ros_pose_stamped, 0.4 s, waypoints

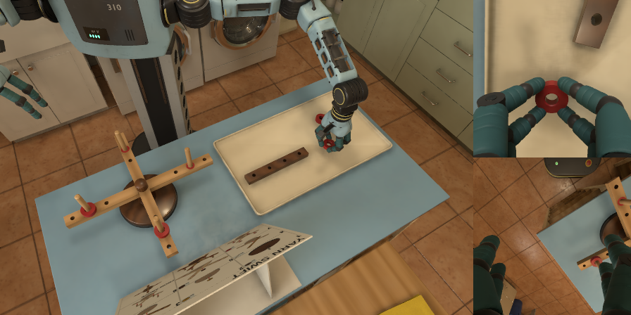R 411 -157 1106, 0 0 -100, 0 100 0, 112, tips 19 -66 131, 19 66 131, -19 66 131, -19 -66 131. L 276 661 850, 0 0 -100, -70 -72 0, 13, tips 20 13 130, 19 -15 131, -19 -14 131, -19 14 131. Base. Camera 903 401 1689, -55 -3 -83, -6 100 1
right_pose: {position: {x: 0.4108, y: -0.1565, z: 1.1064}, orientation: {x: 0.000, y: -1.000, z: 0.001, w: 0.001}}
right_gripper: {position: 0.1117}
right_thumb: {thumb_x: 0.0186, thumb_y: -0.0659, thumb_z: 0.1312}
right_index: {index_x: 0.0186, index_y: 0.0657, index_z: 0.1312}
right_middle: {middle_x: -0.0186, middle_y: 0.0657, middle_z: 0.1312}
right_ring: {ring_x: -0.0186, ring_y: -0.0657, ring_z: 0.1312}
left_pose: {position: {x: 0.2761, y: 0.6608, z: 0.8502}, orientation: {x: 0.926, y: -0.377, z: 0.002, w: 0.001}}
left_gripper: {position: 0.0125}
left_thumb: {thumb_x: 0.0195, thumb_y: 0.0133, thumb_z: 0.1303}
left_index: {index_x: 0.0186, index_y: -0.0154, index_z: 0.1306}
left_middle: {middle_x: -0.0186, middle_y: -0.0145, middle_z: 0.1308}
left_ring: {ring_x: -0.0186, ring_y: 0.0140, ring_z: 0.1306}
base: {forward: 0.0000, left: 0.0000, turn_left: 0.000}

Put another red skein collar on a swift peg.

right_pose: {position: {x: 0.4109, y: -0.1566, z: 1.1064}, orientation: {x: 0.000, y: -1.000, z: 0.000, w: 0.001}}
left_pose: {position: {x: 0.2843, y: 0.6061, z: 0.9039}, orientation: {x: 0.926, y: -0.377, z: 0.002, w: 0.001}}
left_gripper: {position: 0.0005}
left_thumb: {thumb_x: 0.0184, thumb_y: 0.0023, thumb_z: 0.1261}
left_index: {index_x: 0.0206, index_y: 0.0016, index_z: 0.1235}
left_middle: {middle_x: -0.0166, middle_y: 0.0045, middle_z: 0.1224}
left_ring: {ring_x: -0.0166, ring_y: -0.0052, ring_z: 0.1216}
